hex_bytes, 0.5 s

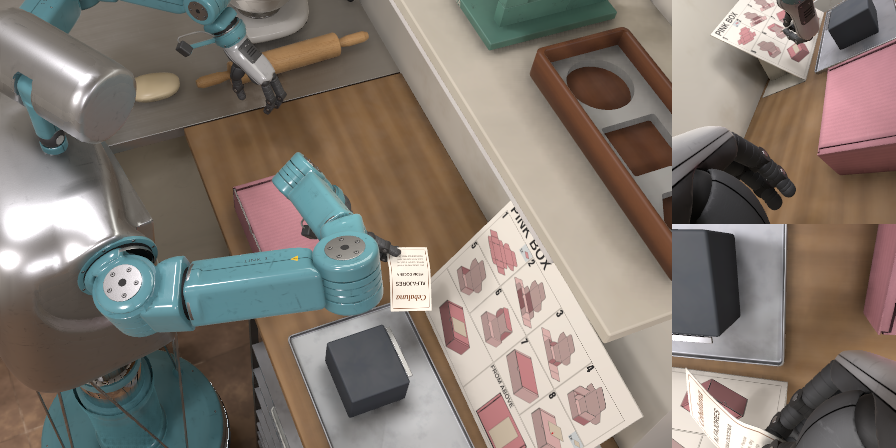R 169 1274 795, 94 15 -30, -10 98 16, 0, tips 15 39 124, 21 50 125, 4 50 125. L -88 1270 1136, 0 100 0, -89 0 47, 46, tips 15 -17 125, 21 -77 126, 4 -77 126. Base. Camera 2353, 5 83 56, 100 -6 0

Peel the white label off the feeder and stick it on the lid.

6D58446B17933FD7C0FFF800800800800800800800800800800800800800800800850800800800800800800800800800800800800
